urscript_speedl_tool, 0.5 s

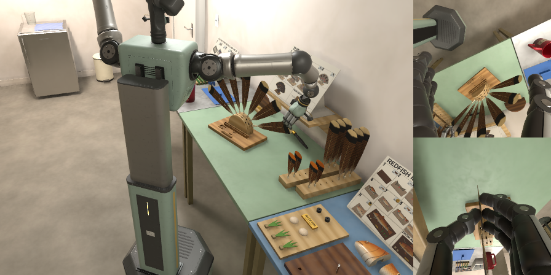R 456 897 1523, -27 94 19, -78 -10 -61, 0, tips 0 -9 145, 23 6 147, 0 7 146, -23 7 147. L -248 556 1852, 0 100 0, 17 0 99, 126, tips 0 76 145, 23 -74 147, 0 -74 147, -23 -74 147. Base. Camera 1120, 1 54 84, 100 -1 0

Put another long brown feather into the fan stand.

speedl(in_tool([-0.003, -0.006, 0.002, 0.00, 0.00, 0.00]), a=5) # right
rq_move(255) # right
set_thumb([0.000, 0.000, 0.000]) # right
set_index([0.000, 0.000, 0.000]) # right
set_middle([0.000, 0.000, 0.000]) # right
set_ring([0.000, 0.000, 0.000]) # right
speedl(in_tool([0.000, -0.001, 0.000, 0.00, 0.00, 0.00]), a=5) # left
rq_move(0) # left
set_thumb([0.000, 0.000, 0.000]) # left
set_index([0.000, 0.000, 0.000]) # left
set_middle([0.000, 0.000, 0.000]) # left
set_ring([0.000, 0.000, 0.000]) # left
set_base([0.000, 0.000, 0.000])
